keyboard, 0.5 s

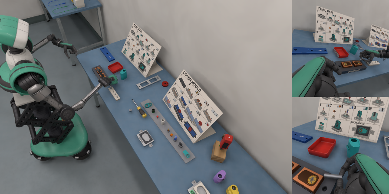R -282 1209 1164, -34 83 45, 78 -2 62, 0, tips 18 36 105, 19 56 107, 7 45 63, -10 42 56, -22 41 51. L -599 1089 1328, 37 58 -73, -89 0 -45, 30, tips 15 -16 125, 15 -78 125, 6 -44 75, -10 -40 66, -22 -39 60. Base. Camera 1237, 1 77 63, 100 -1 0

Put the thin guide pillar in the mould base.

R> a1 r6 k3 q1 l2
